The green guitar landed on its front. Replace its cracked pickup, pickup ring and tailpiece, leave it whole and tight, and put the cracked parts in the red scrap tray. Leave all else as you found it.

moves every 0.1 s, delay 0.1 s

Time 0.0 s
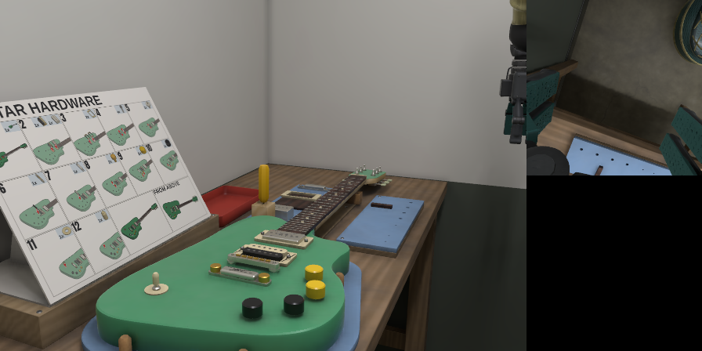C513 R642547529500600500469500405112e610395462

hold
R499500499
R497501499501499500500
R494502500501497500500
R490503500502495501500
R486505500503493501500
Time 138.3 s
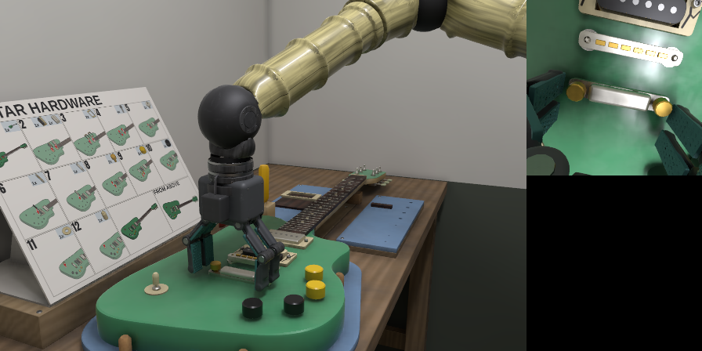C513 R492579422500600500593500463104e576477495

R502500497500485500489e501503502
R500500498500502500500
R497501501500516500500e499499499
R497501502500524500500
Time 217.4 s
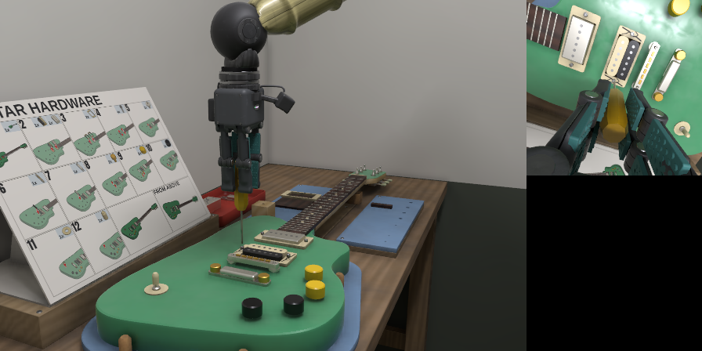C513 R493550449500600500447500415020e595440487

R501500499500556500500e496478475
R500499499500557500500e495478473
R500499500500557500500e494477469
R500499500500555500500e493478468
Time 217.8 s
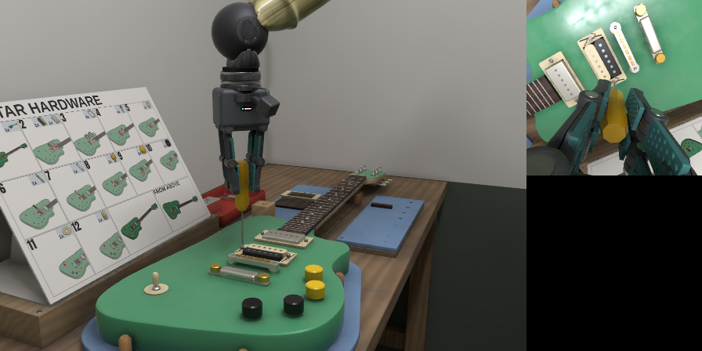C513 R493550449500600500401500485020e593430475

R500499499501536500500
R500499499501513500500
R501500500500502500500
R501500501
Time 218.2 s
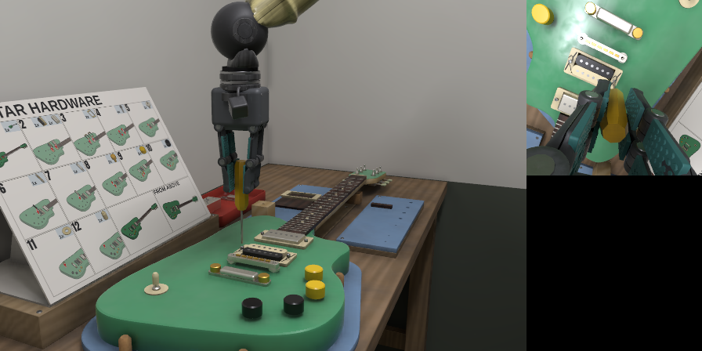C513 R493550449500600500404500528020e592426469

hold
hold
R500499498
hold
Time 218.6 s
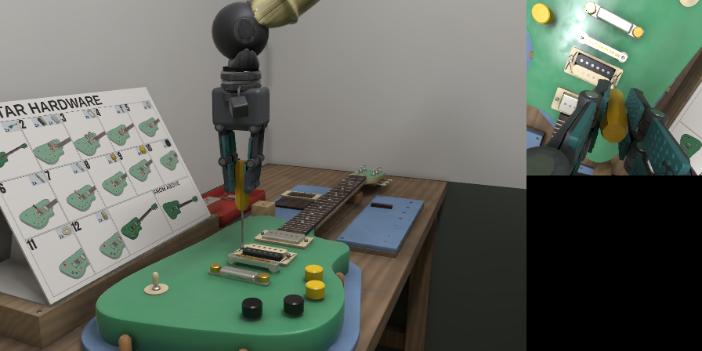C513 R493550450500600500404500528020e592426469

hold
R500502500
R500505500
R500506500
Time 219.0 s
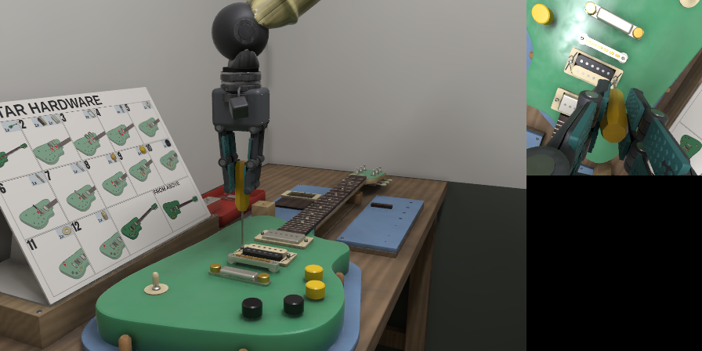C513 R493551449500600500404500528020e592427469

R500505500
R500504500
Re499504503
hold
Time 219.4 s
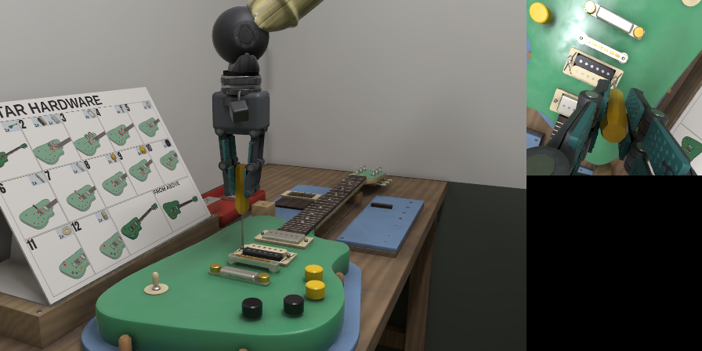C513 R493551449500600500404500528020e592427469

hold
R500500501
R499497501
R499496500
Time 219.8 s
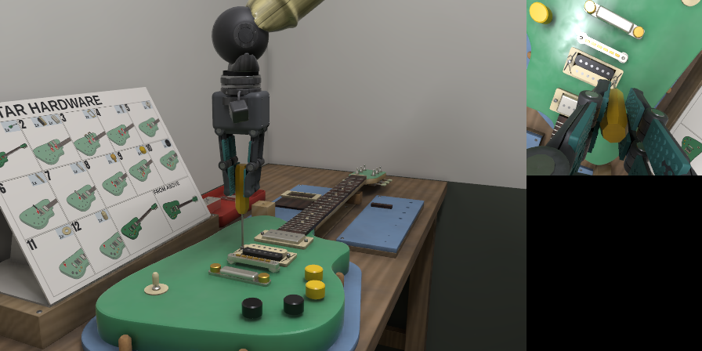C513 R493551450500600500404500528020e592427469

hold
hold
hold
hold
hold
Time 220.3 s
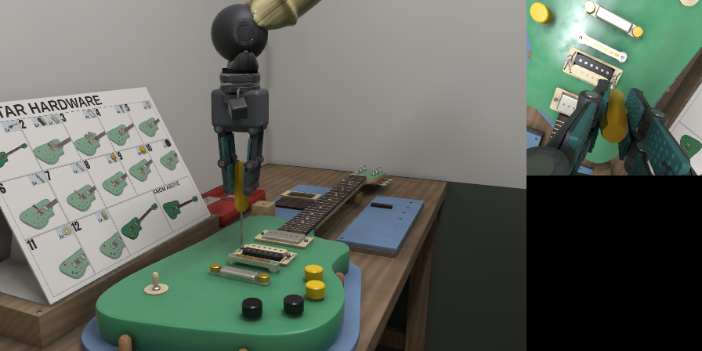C513 R493550450500600500404500528020e592427469

R500499500
hold
hold
R500500500
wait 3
R501501499
R501503499
R500504499
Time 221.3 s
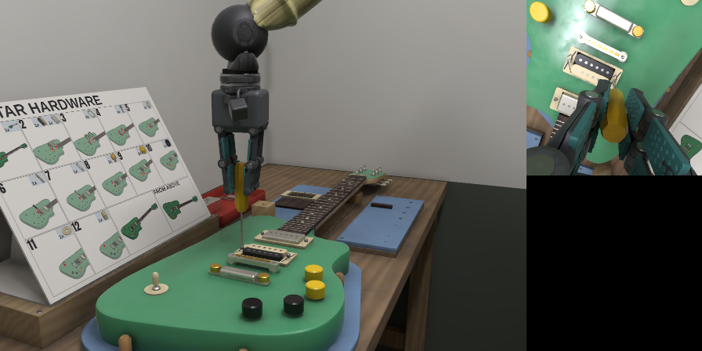C513 R493551450500600500404500528020e592427469

hold
R500501500
hold
hold
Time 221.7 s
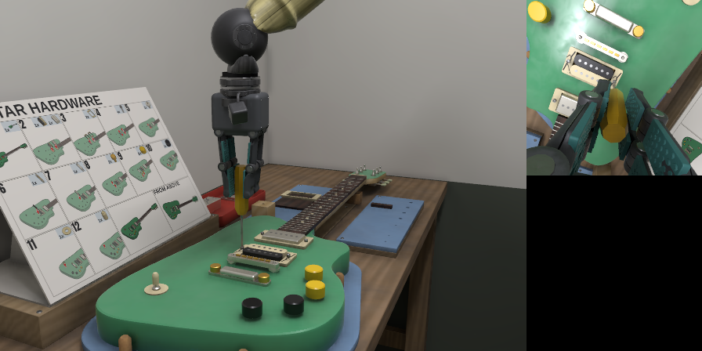C513 R493552450500600500404500528020e592428469

R500500500500476500500e502510516
R499500499500451499500e505520530
R499500499500442499500e506525534
R500500500499442500500
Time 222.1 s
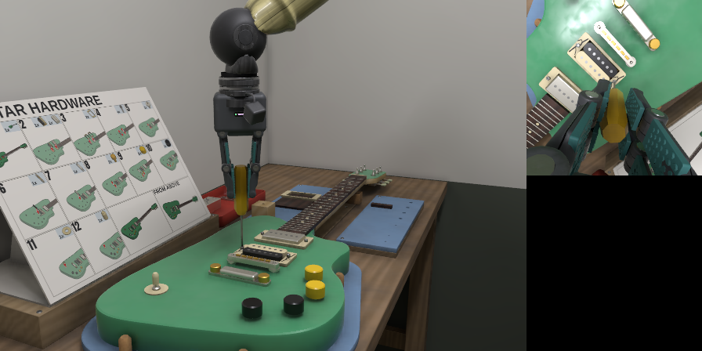C513 R493552449501600501405501470020e593434478

R501500499499443500500e507526531
R501500499499444500500
R500500499499444499500e504525525
R501501499499445499500
